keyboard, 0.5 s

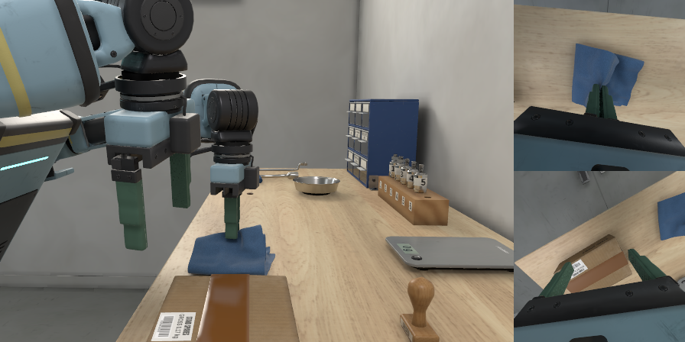R -105 124 502, 1 98 18, 26 -17 95, 100. L -41 221 792, 0 100 0, 18 0 98, 3. Camera 286, 0 15 99, 100 -1 0

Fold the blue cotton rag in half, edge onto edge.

L> d6 f27 w35
